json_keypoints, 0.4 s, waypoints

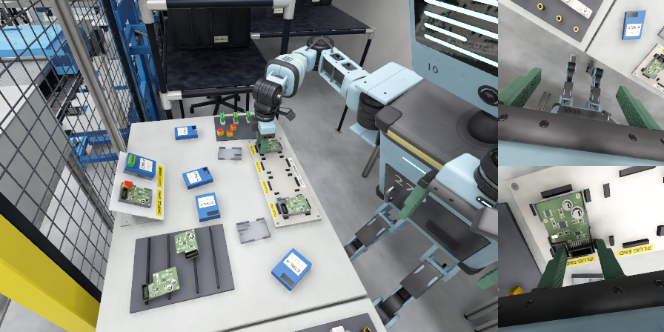R 301 -468 36, 2 -1 -100, 29 96 0, 43. L 354 92 297, 0 0 -100, 0 -100 0, 110. Base. Camera 699 112 624, -37 -61 -70, -87 49 3
{"right": {"points": [298.7, -466.9, 156.1, 292.0, -498.0, 36.2, 310.2, -437.5, 36.1]}, "left": {"points": [353.6, 92.4, 416.7, 353.6, 27.4, 296.7, 353.7, 157.4, 296.8]}, "base": [0.0, 0.0, 0.000]}

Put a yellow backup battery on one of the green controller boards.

{"right": {"points": [299.4, -467.5, 165.1, 292.7, -498.4, 45.2, 310.8, -438.4, 45.1]}, "left": {"points": [353.6, 92.5, 416.7, 353.7, 27.5, 296.7, 353.7, 157.5, 296.8]}, "base": [0.0, -0.1, 0.000]}
